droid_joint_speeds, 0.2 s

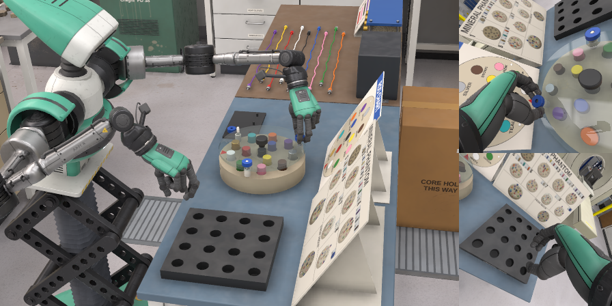R joints 103 92 -70 126 84 -80 33, 433 -342 181, 0 0 -100, 100 1 0, 31, tips 15 24 124, 23 70 125, 6 70 125, -10 40 66, -22 39 59. L joints 94 22 -69 50 97 -73 -39, 669 97 98, 0 1 -100, -46 89 1, 24, tips 15 -28 124, 24 -67 125, 6 -67 125, -10 -40 60, -21 -39 54. Torso joints 232. Base. Camera 849 -1540 1039, -20 83 -52, 98 20 -5

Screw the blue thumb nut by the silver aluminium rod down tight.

[0.00, 0.00, 0.00, -0.01, 0.00, 0.00, -0.01, 0.69, 0.000, 0.000, 0.000, 0.000, 0.000, 0.000, 0.000, 0.000, 0.000, 0.000, 0.000, 0.000, 0.000, 0.000, 0.000, 0.05, 0.41, -0.36, 1.05, -0.99, 0.50, 2.49, 0.70, 0.002, 0.012, -0.006, 0.002, -0.014, 0.000, -0.006, -0.018, -0.003, 0.000, 0.000, 0.000, 0.000, 0.000, 0.000, 0.000, 0.000, 0.000, 0.00]
